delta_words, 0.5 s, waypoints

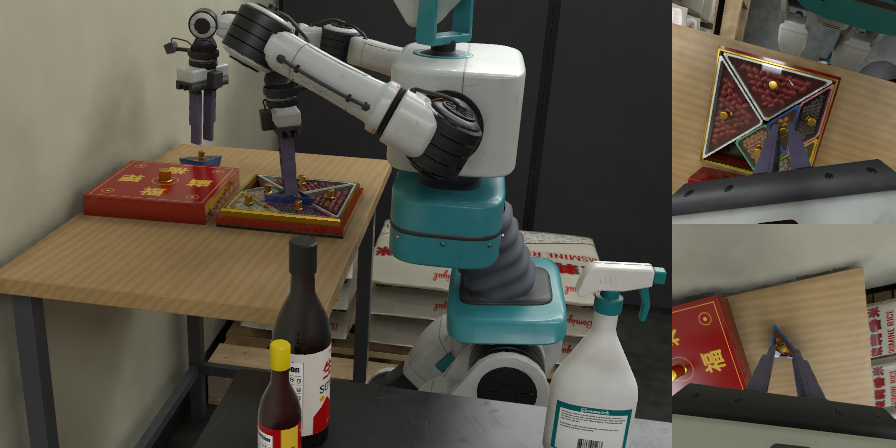R -296 482 1808, -5 100 3, 51 0 86, 32. L -76 497 1501, 9 100 2, 21 0 -98, 14. Base. Camera 562, 1 36 93, 100 -3 0

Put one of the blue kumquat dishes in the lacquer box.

L down 10 tipaway 0 close 13
